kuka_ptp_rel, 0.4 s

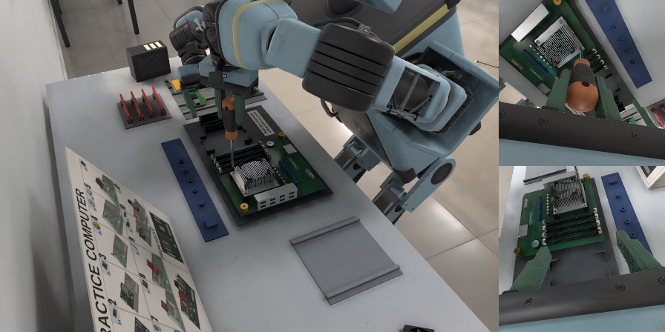R joints 79 65 -49 129 -69 56 -41, 397 -137 130, 0 82 -57, 100 1 0, 90. L joints 154 18 -102 109 119 -80 125, 406 25 214, 1 -1 -100, 65 -76 1, 31. Torso joints 357. Base. Camera 659 735 732, -29 -69 -66, -92 40 -2

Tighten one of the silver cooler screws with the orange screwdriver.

R: PTP_REL {A1 -0.01, A2 -0.02, A3 0.00, A4 -0.07, A5 0.03, A6 0.02, A7 -0.05}
L: PTP_REL {A1 -0.40, A2 -0.04, A3 -0.28, A4 0.26, A5 -0.50, A6 0.41, A7 0.20}
L: GRIP(0.0)
